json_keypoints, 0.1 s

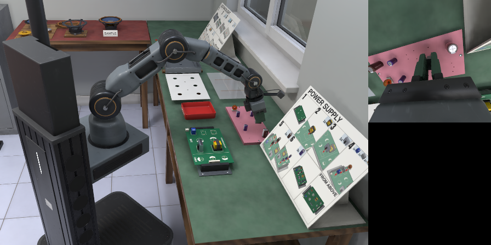R 546 -380 70, 25 -24 -94, -70 -71 0, 11. Base. Camera -571 -924 790, 64 55 -53, 67 -74 5
{"arm": {"points": [516.4, -351.4, 183.0, 556.8, -369.4, 70.4, 535.2, -391.3, 70.4]}, "base": [0.0, 0.0, 0.000]}

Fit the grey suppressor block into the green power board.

{"arm": {"points": [489.8, -326.1, 191.0, 520.4, -355.6, 78.4, 503.5, -366.3, 78.3]}}
